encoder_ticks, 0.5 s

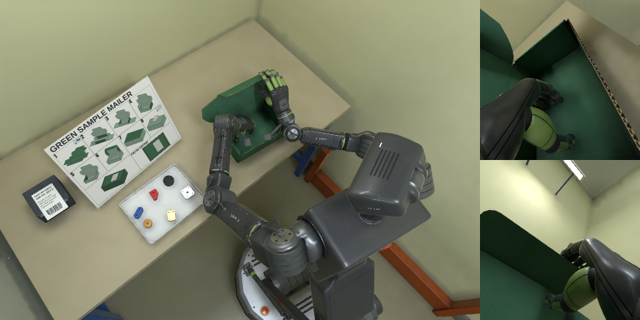R joints 40 24 -62 87 -90 -55 120, 622 -71 253, 99 12 -3, 3 1 100, 58, tips 15 10 124, 20 84 125, 4 83 125, -13 84 121, -27 86 109. L joints 50 12 -48 62 67 -66 -46, 557 14 17, 1 0 -100, -27 96 -1, 58, tips 15 -10 124, 21 -83 126, 4 -84 125, -12 -84 121, -28 -86 109. Torso joints 438. Base. Camera -32 475 1280, 35 -28 -89, -48 -87 8
2499,2321,1338,3040,1025,1418,3416,58,15,10,124,20,84,125,4,83,125,-13,84,121,-27,86,109,2618,2183,1500,2754,2809,1297,1525,58,15,-10,124,21,-83,126,4,-84,125,-12,-84,121,-28,-86,109,438,0,0,2048

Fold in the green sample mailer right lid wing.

2523,2339,1417,3187,1470,1506,3031,58,15,10,124,21,83,125,4,84,125,-13,84,121,-27,84,109,2608,2181,1498,2737,2808,1306,1512,60,15,-9,124,20,-85,126,4,-84,126,-12,-84,121,-28,-86,109,438,0,0,2048
